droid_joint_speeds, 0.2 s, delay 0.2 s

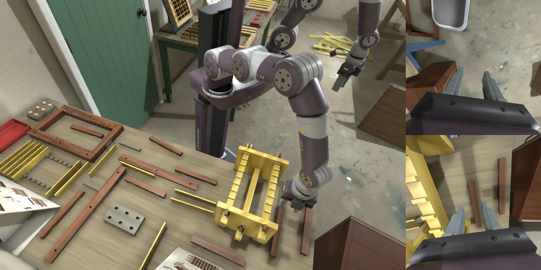R joints 8 65 -6 90 3 31 51, 520 -250 129, -1 3 -100, 88 47 0, 40. L joints 27 19 9 126 0 26 -28, 333 329 274, 0 0 -100, 0 100 0, 44. Torso joints 829. Base. Camera 549 -688 845, -50 43 -75, 64 77 2

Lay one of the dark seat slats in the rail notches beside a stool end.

[0.03, 0.16, 0.01, -0.17, 0.00, 0.00, -0.04, 0.58, -0.01, 0.00, 0.00, 0.00, 0.00, 0.00, 0.01, 0.53, 0.000, 0.000, 0.000, 0.00]
